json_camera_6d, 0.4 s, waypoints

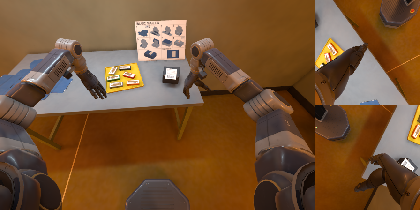R 220 -67 664, 64 51 58, -76 33 56, 96, tips 25 -7 125, 21 110 123, 4 108 125, -13 107 121, -28 104 102. L -391 -69 664, -64 50 58, -76 -34 -55, 28, tips 56 -103 75, 26 -139 102, 5 -153 102, -17 -145 97, -39 -120 89. Base. Head 0 53. Camera 654, 0 -60 -80
{"right": {"position": [0.220, -0.067, 0.664], "rotation": [-0.090, 0.795, -0.599, -0.762, 0.333, 0.555], "gripper": 0.096, "thumb": [0.025, -0.007, 0.125], "index": [0.021, 0.110, 0.123], "middle": [0.004, 0.108, 0.125], "ring": [-0.013, 0.107, 0.121], "little": [-0.028, 0.104, 0.102]}, "left": {"position": [-0.391, -0.069, 0.664], "rotation": [0.083, 0.797, -0.598, -0.763, -0.336, -0.552], "gripper": 0.028, "thumb": [0.056, -0.103, 0.075], "index": [0.026, -0.139, 0.102], "middle": [0.005, -0.153, 0.102], "ring": [-0.017, -0.145, 0.097], "little": [-0.039, -0.120, 0.089]}, "base": [0.000, 0.000, 0.000], "head": [0.001, 0.920]}

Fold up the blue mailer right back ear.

{"right": {"position": [0.220, -0.067, 0.664], "rotation": [-0.090, 0.795, -0.600, -0.763, 0.333, 0.555], "gripper": 0.029, "thumb": [0.058, 0.103, 0.075], "index": [0.026, 0.142, 0.098], "middle": [0.005, 0.149, 0.106], "ring": [-0.017, 0.139, 0.103], "little": [-0.040, 0.122, 0.087]}, "left": {"position": [-0.391, -0.069, 0.664], "rotation": [0.083, 0.797, -0.598, -0.763, -0.335, -0.552], "gripper": 0.028, "thumb": [0.056, -0.104, 0.074], "index": [0.027, -0.142, 0.098], "middle": [0.005, -0.153, 0.102], "ring": [-0.017, -0.145, 0.097], "little": [-0.040, -0.122, 0.086]}, "base": [0.000, 0.000, 0.000], "head": [0.001, 0.919]}
